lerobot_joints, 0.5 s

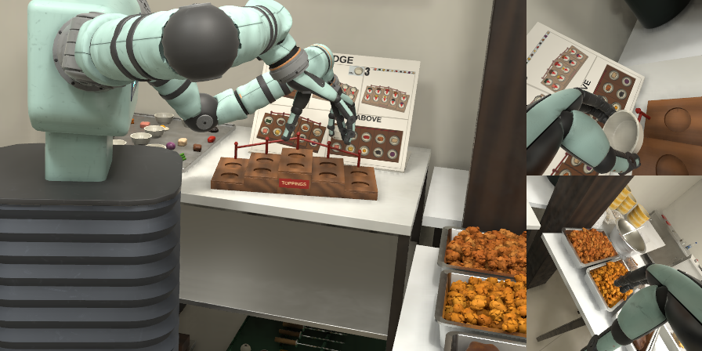R joints 82 84 -67 141 -143 92 -126, 390 -210 284, 0 0 -100, 100 0 0, 81, tips 13 -10 103, 18 89 104, 3 89 105. L joints 31 21 10 91 32 -110 67, 549 393 121, -1 0 -100, -79 -61 0, 47, tips 13 -9 104, 18 -68 105, 3 -68 105. Torso joints 325. Base. Camera 188 -1416 641, 9 94 -33, 100 -8 4
{"right_j1.pos": 81.7, "right_j2.pos": 83.8, "right_j3.pos": -67.0, "right_j4.pos": 141.4, "right_j5.pos": -142.6, "right_j6.pos": 92.3, "right_j7.pos": -125.8, "right_grip.pos": 100, "right_thumb_x.pos": 12.6, "right_thumb_y.pos": -10.3, "right_thumb_z.pos": 103.3, "right_index_x.pos": 17.8, "right_index_y.pos": 89.0, "right_index_z.pos": 104.3, "right_middle_x.pos": 3.4, "right_middle_y.pos": 89.5, "right_middle_z.pos": 105.3, "left_j1.pos": 31.4, "left_j2.pos": 21.1, "left_j3.pos": 9.5, "left_j4.pos": 90.8, "left_j5.pos": 32.5, "left_j6.pos": -110.3, "left_j7.pos": 67.3, "left_grip.pos": 58, "left_thumb_x.pos": 12.7, "left_thumb_y.pos": -8.9, "left_thumb_z.pos": 104.2, "left_index_x.pos": 18.3, "left_index_y.pos": -68.5, "left_index_z.pos": 105.0, "left_middle_x.pos": 3.4, "left_middle_y.pos": -67.6, "left_middle_z.pos": 105.2, "t1.pos": 325.4, "forward.pos": 0.0, "left.pos": 0.0, "turn_left.pos": 0.0}

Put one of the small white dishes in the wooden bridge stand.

{"right_j1.pos": 81.8, "right_j2.pos": 83.9, "right_j3.pos": -67.0, "right_j4.pos": 141.6, "right_j5.pos": -142.5, "right_j6.pos": 92.3, "right_j7.pos": -125.8, "right_grip.pos": 100, "right_thumb_x.pos": 12.6, "right_thumb_y.pos": -10.2, "right_thumb_z.pos": 103.3, "right_index_x.pos": 17.8, "right_index_y.pos": 89.0, "right_index_z.pos": 104.3, "right_middle_x.pos": 3.4, "right_middle_y.pos": 89.4, "right_middle_z.pos": 105.3, "left_j1.pos": 36.1, "left_j2.pos": 20.1, "left_j3.pos": 1.7, "left_j4.pos": 75.7, "left_j5.pos": 25.0, "left_j6.pos": -95.1, "left_j7.pos": 67.1, "left_grip.pos": 39, "left_thumb_x.pos": 13.3, "left_thumb_y.pos": -19.4, "left_thumb_z.pos": 103.4, "left_index_x.pos": 17.8, "left_index_y.pos": -60.3, "left_index_z.pos": 104.2, "left_middle_x.pos": 3.6, "left_middle_y.pos": -65.2, "left_middle_z.pos": 104.8, "t1.pos": 325.3, "forward.pos": 0.0, "left.pos": 0.0, "turn_left.pos": 0.0}
